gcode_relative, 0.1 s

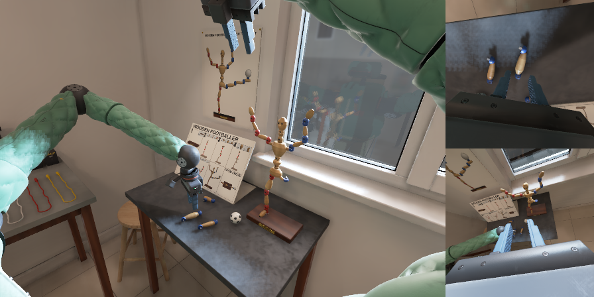R 624 -71 647, 61 19 -77, 12 -98 -15, 32. L 668 177 72, 6 -2 -100, 30 95 0, 37. Camera 216 -413 630, 66 64 -39, 70 -72 2

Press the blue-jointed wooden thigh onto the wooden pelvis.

T2 G91 G1 X-0.5 Y1.0 Z-3.2 A0.1 B0.5 C-0.9 S36.9
